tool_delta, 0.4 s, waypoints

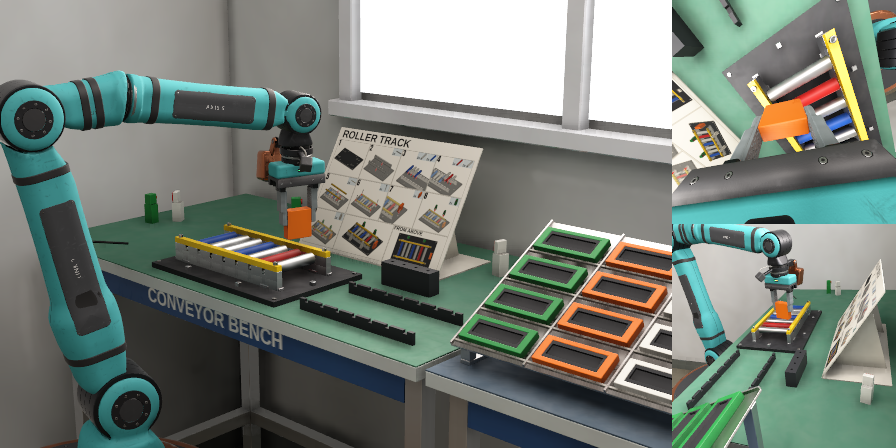R -85 553 2172, 0 100 1, -88 0 -47, 55. Base. Camera 1508, 0 25 97, 100 1 0

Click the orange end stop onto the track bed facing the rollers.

R589512546499502467490 B500500500
